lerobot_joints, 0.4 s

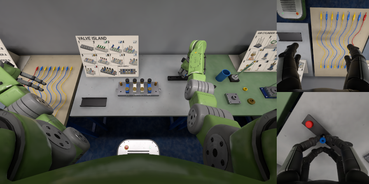R joints 15 40 13 41 143 114 -7, 635 -341 48, 0 0 -100, -71 70 0, 9, tips 18 -12 146, 18 13 146, -18 5 145, -18 -5 145. L joints 50 13 82 21 65 -154 -75, 402 575 252, 0 0 -100, 0 100 0, 126, tips 18 74 147, 18 -74 147, -18 -74 147, -18 74 147. Torso joints 786. Base. Head 0 62. Camera 99 1 764, 47 0 -88, 0 -100 0
{"right_j1.pos": 14.7, "right_j2.pos": 39.6, "right_j3.pos": 12.9, "right_j4.pos": 40.8, "right_j5.pos": 142.6, "right_j6.pos": 113.8, "right_j7.pos": -7.4, "right_grip.pos": 7, "right_thumb_x.pos": 18.5, "right_thumb_y.pos": -12.3, "right_thumb_z.pos": 146.2, "right_index_x.pos": 18.4, "right_index_y.pos": 12.6, "right_index_z.pos": 146.3, "right_middle_x.pos": -18.4, "right_middle_y.pos": 4.9, "right_middle_z.pos": 145.2, "right_ring_x.pos": -18.4, "right_ring_y.pos": -5.4, "right_ring_z.pos": 145.2, "left_j1.pos": 49.8, "left_j2.pos": 12.9, "left_j3.pos": 81.6, "left_j4.pos": 20.8, "left_j5.pos": 65.3, "left_j6.pos": -154.1, "left_j7.pos": -74.5, "left_grip.pos": 100, "left_thumb_x.pos": 18.4, "left_thumb_y.pos": 74.0, "left_thumb_z.pos": 146.6, "left_index_x.pos": 18.4, "left_index_y.pos": -74.1, "left_index_z.pos": 146.5, "left_middle_x.pos": -18.4, "left_middle_y.pos": -74.1, "left_middle_z.pos": 146.5, "left_ring_x.pos": -18.4, "left_ring_y.pos": 74.1, "left_ring_z.pos": 146.5, "t1.pos": 786.4, "forward.pos": 0.0, "left.pos": 0.0, "turn_left.pos": 0.0, "pan.pos": 0.0, "tilt.pos": 62.0}

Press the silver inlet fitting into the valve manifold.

{"right_j1.pos": 12.1, "right_j2.pos": 28.9, "right_j3.pos": 26.5, "right_j4.pos": 48.4, "right_j5.pos": 132.8, "right_j6.pos": 130.3, "right_j7.pos": -19.5, "right_grip.pos": 0, "right_thumb_x.pos": 18.4, "right_thumb_y.pos": 3.9, "right_thumb_z.pos": 138.7, "right_index_x.pos": 18.4, "right_index_y.pos": -12.4, "right_index_z.pos": 134.3, "right_middle_x.pos": -18.4, "right_middle_y.pos": -15.6, "right_middle_z.pos": 133.8, "right_ring_x.pos": -18.4, "right_ring_y.pos": 14.9, "right_ring_z.pos": 134.1, "left_j1.pos": 49.9, "left_j2.pos": 12.9, "left_j3.pos": 81.6, "left_j4.pos": 20.8, "left_j5.pos": 65.4, "left_j6.pos": -154.1, "left_j7.pos": -74.6, "left_grip.pos": 100, "left_thumb_x.pos": 18.4, "left_thumb_y.pos": 74.0, "left_thumb_z.pos": 146.6, "left_index_x.pos": 18.4, "left_index_y.pos": -74.1, "left_index_z.pos": 146.5, "left_middle_x.pos": -18.4, "left_middle_y.pos": -74.1, "left_middle_z.pos": 146.5, "left_ring_x.pos": -18.4, "left_ring_y.pos": 74.1, "left_ring_z.pos": 146.5, "t1.pos": 786.4, "forward.pos": 0.1, "left.pos": 0.0, "turn_left.pos": 0.0, "pan.pos": 0.0, "tilt.pos": 61.9}
